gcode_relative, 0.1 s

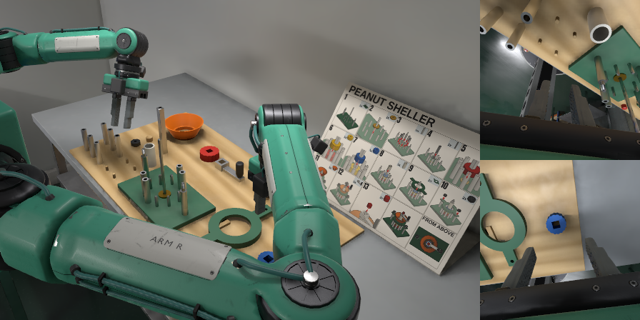R 483 -381 150, 0 0 -100, -17 -98 0, 70. L 509 152 158, -41 -16 -90, 35 -94 1, 28. Camera -71 -777 723, 63 55 -54, 66 -75 1

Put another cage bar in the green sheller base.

T2 G91 G1 X5.3 Y16.4 Z-0.5 A-0.1 B0.1 C-2.8 S29.5
